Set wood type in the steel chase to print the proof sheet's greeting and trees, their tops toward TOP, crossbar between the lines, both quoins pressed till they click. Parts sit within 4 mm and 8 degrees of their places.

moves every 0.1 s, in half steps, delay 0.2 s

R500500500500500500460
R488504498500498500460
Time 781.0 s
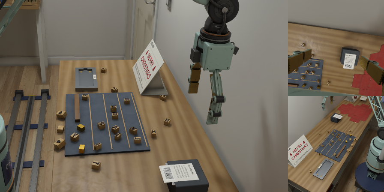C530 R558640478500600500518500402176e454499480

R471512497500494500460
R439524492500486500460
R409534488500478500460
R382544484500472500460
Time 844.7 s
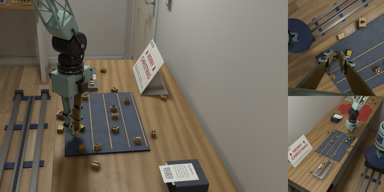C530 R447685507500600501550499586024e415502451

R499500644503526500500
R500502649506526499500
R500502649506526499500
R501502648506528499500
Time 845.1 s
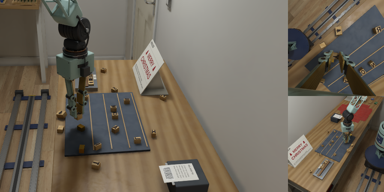C530 R447682528500600498562502579024e414509464

R500504649506528499500
R498504648506526499500
R498504648506526499500
R500504649507528498500
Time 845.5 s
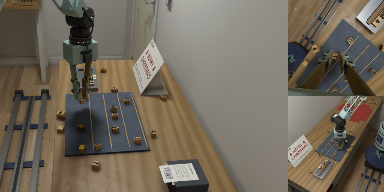C530 R446682562500600497578502563024e415521481

R500504649507528498500
R501504648507528498500
R501504648507526498500
R500504639506524499500
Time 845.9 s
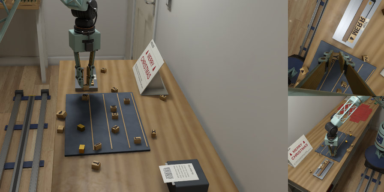C530 R446682592500600497589502546024e415537499

R499504631506524499500
R501506617508522499500
R498510604507520498500
R501512588506516499500
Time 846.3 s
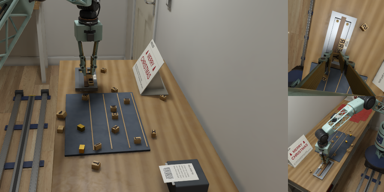C530 R446682621499600497596502529024e415559516

R501514562506510499500
R502514535506506499500
R500508516
hold
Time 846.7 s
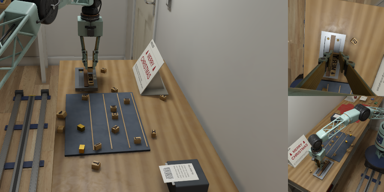C530 R445684638500600498598501518024e415580527

R500500500500500500500
hold
hold
R499510502
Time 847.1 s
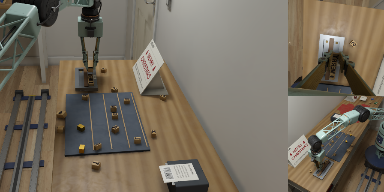C530 R445685640500600500599500517024e415581528

R499518502
R500522500
R500514497
R498506496
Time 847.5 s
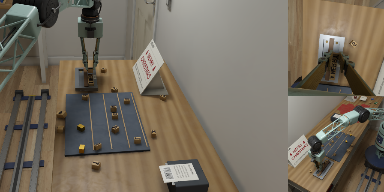C530 R445687640500600499599500517024e415583528

R495502493
R495502493
R498504493
R501510496
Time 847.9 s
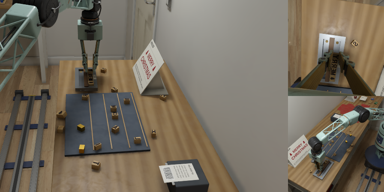C530 R445689640500600499599500517024e415582528

R501512498
R501514498
R500508500
hold
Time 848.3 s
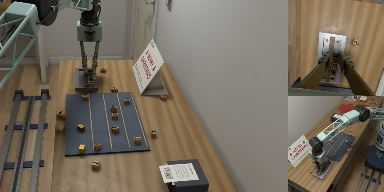C530 R445690639500600500599500517024e415581527

hold
hold
R501498498500500500514
R501498498500500500508
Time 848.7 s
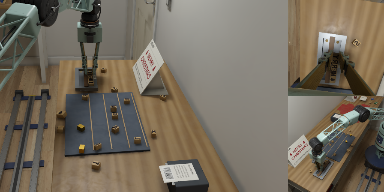C530 R445691639500600499599500517024e415581528

R502496501
R500494500
R500492500
R498488499
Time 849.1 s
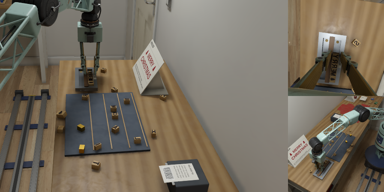C530 R445691639500600500599500517034e415581527

R498486490500496500500
R494482472498492499513
R487482440497482495500
R479486411495474493500
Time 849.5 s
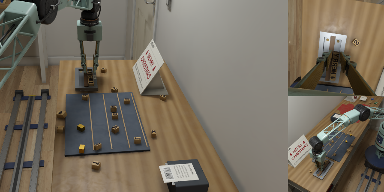C530 R445688637500600499598500519033e415579527

R474488389494468492500
R473492380492464491500
R470496372490462490500
R468494365490460490500
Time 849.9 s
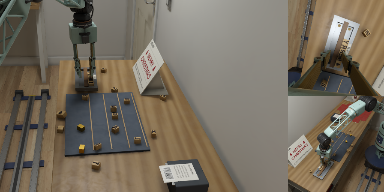C530 R441686618505600498593496537046e411558516

R469494361490460490500
R469494364490460490500
R469496364490460490500
R469494361489458488500
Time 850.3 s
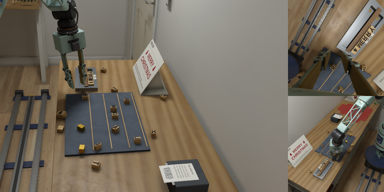C530 R435686590514599498578490562046e403535500

R470494360492458488500
R469496364493460489500
R472502376493464489500
R476508396495470491500
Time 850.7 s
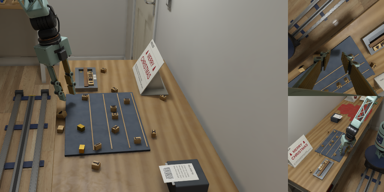C530 R428685562523597502554485583046e395518483

R486512432494482495500
R495514465494492498500
R500512490
R501506498
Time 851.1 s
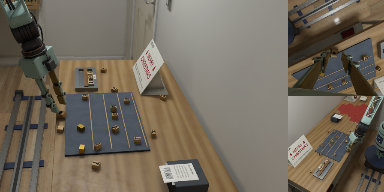C530 R424686542528596507536483592046e390508470

hold
hold
hold
hold
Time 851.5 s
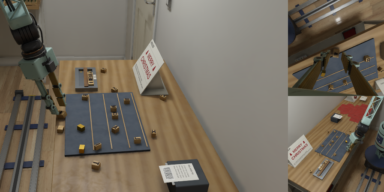C530 R424687542528596505536484592046e390509471

R504512501500500500491
R507522501
R509526502
R504518501
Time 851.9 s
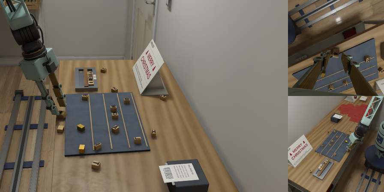C530 R425689542528596505536485592040e390509472

R502510501
R502506501500498500481
R502504501
R502504501500500500500
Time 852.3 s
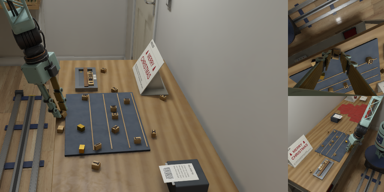C530 R425692542528596505536485592033e392512475

hold
hold
R500490500
R502476501500500500490
R502458510500504500500
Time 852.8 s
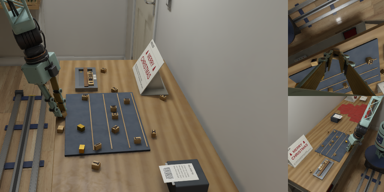C530 R426693542528596505536485592024e392512476

R504450529500508503500
R511458566498518506500
R520476602498528509500
R526496630498536509500
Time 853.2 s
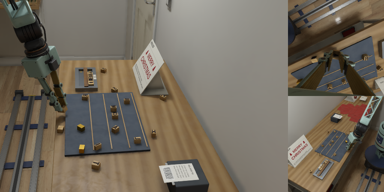C530 R426685545528596505538485591024e391509471

R527500641502540510500
R529504648505540509500
R531506646508540509500
R529506648508540509500
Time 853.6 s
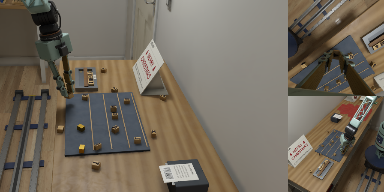C530 R430681569521598496560491580024e396520486

R529506645511538509500
R529506639511538509500
R528506634512536507500
R526506627512534507500
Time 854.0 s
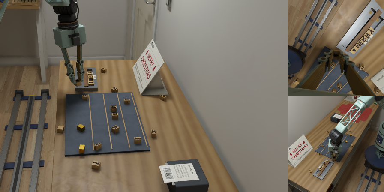C530 R436682599512599492581495559024e404540505

R523506617511532506500
R524508610512530504500
R520510596512526504500
R519512588510524503500
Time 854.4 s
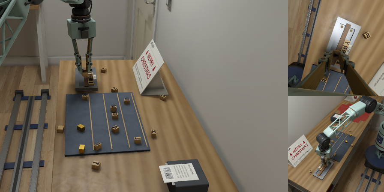C530 R440682625504600494593498537024e410564520

R514512571507520503500
R511516547506514502500
R505512525
hold
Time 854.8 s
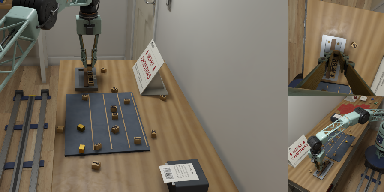C530 R444683643500600497598500520024e414588531

hold
hold
R500510500
R500520500
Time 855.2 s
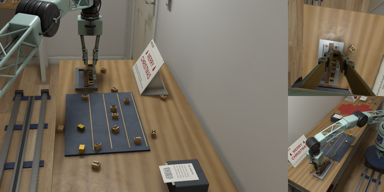C530 R444685646500600500599500517024e415592532

R500522500
R498514499
R498504496
R497502495
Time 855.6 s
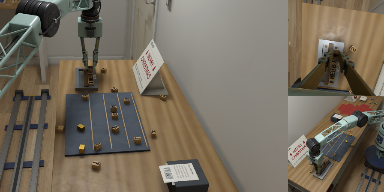C530 R444688646500600499599500517024e415593532

R496502492
R498506496
R501508496
R503512497
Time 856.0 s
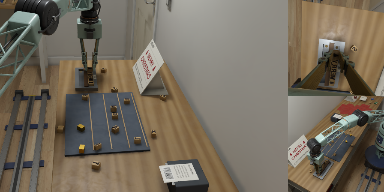C530 R444689645500600500599500517024e415590531

R501510498
R502506501
R500504500
hold
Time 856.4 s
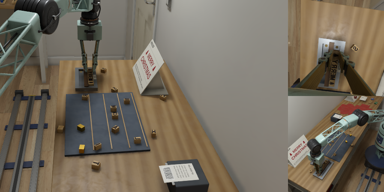C530 R444691644500600500599500517024e415589531

hold
hold
R500500500500502500515
R500498500500502500507
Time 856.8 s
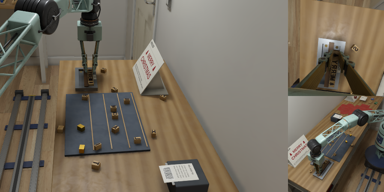C530 R444691644500600500599500517024e415589531

R500496500
R500494500
R500492500
R501490498500498500500
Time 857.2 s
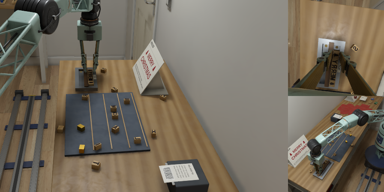C530 R444691644500600500599500516032e415589531

R510484490500496500500
R525482476500492500504
R552484449500486500500
R577490424502478501500
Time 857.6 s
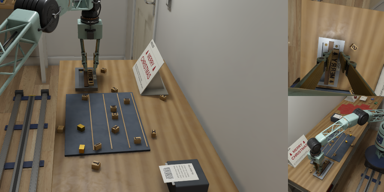C530 R445688643500600500598500518032e415588530

R598494405500472503500
R603496398499470502500
R603498396497470500500
R604498394498470499500
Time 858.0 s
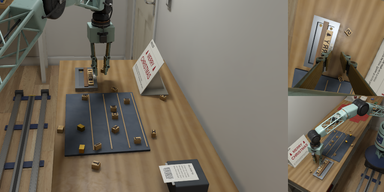C530 R462687627500600501594500535036e423572521

R606498395498470499500
R606498395498468499500
R606498395496468499500
R607498397496470499500
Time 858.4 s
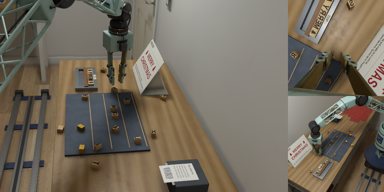C530 R484687605499600501584500555036e435558508

R606500411497474497500
R609500426497478497500
R611500462497486497500
R613502494497492500500
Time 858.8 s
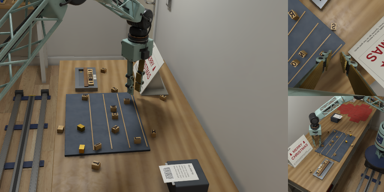C530 R506686586500600501570499571036e447551496

R607504517
R598508528
R576508533
R555510537
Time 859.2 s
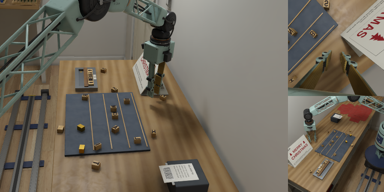C530 R529686584498600500566501575036e461562495

R533510532
R519508524
hold
R502500507
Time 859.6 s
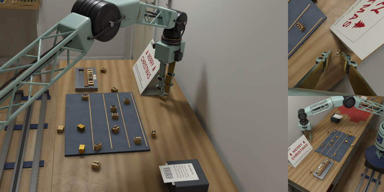C530 R539688591498600499566502575036e469579500

hold
hold
R499514502500500497493
R499526502
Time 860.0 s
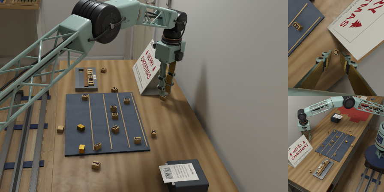C530 R540688592499600500566501575036e469581501

R499530502
R500520500
R500510500
R500506500500500500482
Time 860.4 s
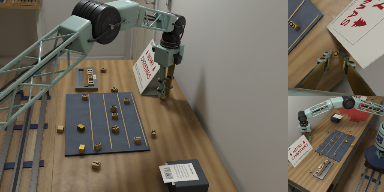C530 R540693592500600499566500575029e469582501

R500504500
hold
hold
R500494497
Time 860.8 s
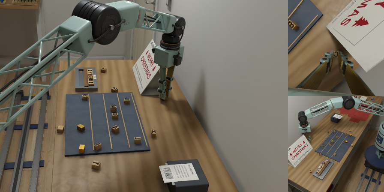C530 R540694592500600500566500575017e469582501

R498484496
R493466489
R487454481500502500500
R462454467500508500500
R436466458500518500500
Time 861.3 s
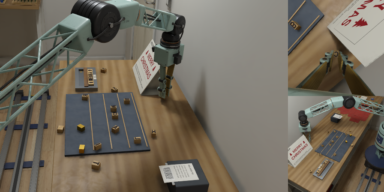C530 R539691591500600500566500575017e468579500

R403478460500536500500
R386486472499552502500
R380494490497562503500
R383498508496568505500
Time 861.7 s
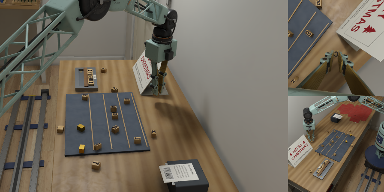C530 R527684583501600502576498565017e459558493

R393500524496570505500
R398502533496570505500
R399500539499570504500
R399500542500570503500
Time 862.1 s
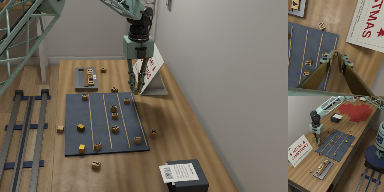C530 R503683583502600501598498522017e445546493

R400500540500570503500
R399502539500572503500
R399500539500572503500
R399498539500570503500
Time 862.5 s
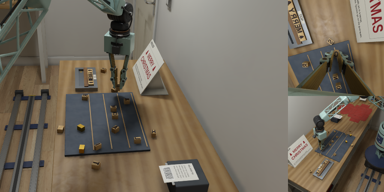C530 R482683591501600500596499471017e434544497

R400500540500570503500
R400500537502570501500
R400502537502570501500
R406504537502566501500
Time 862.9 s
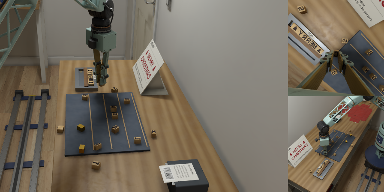C530 R461683599501600499569499427017e423544502

R415508534500560503500
R441510522502542504500
R467508512502522504500
R489504504503508503500
